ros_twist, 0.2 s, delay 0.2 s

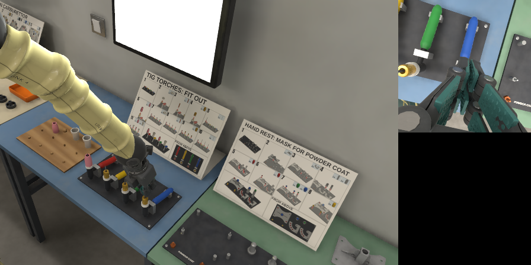R 579 -518 149, 31 0 -95, 0 -100 0, 2. Base. Camera 21 -1010 1026, 66 39 -64, 57 -81 10

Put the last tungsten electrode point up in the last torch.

twist: {linear: {x: 0.000, y: 0.001, z: -0.013}, angular: {x: 0.00, y: 0.00, z: 0.00}}
gripper: {position: 0.000}
cmd_vel: {linear: {x: 0.000, y: 0.000}, angular: {z: 0.00}}
